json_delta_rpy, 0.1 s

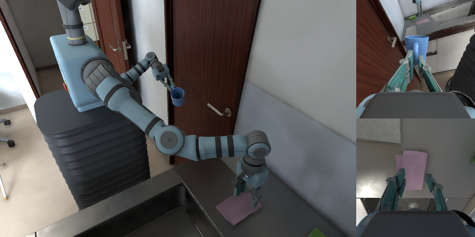R 332 -640 70, 2 -8 -100, 8 -99 8, 50. L 410 5 132, 2 -94 -35, -96 7 -26, 10. Camera -91 -896 745, 40 67 -62, 86 -51 0

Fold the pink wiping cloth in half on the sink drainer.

{"right": {"position": {"x": 11.8, "y": 6.5, "z": -2.8}, "rotation": {"roll": 0.9, "pitch": -1.0, "yaw": 1.0}, "grip": 0.22}, "left": {"grip": 0.00}}
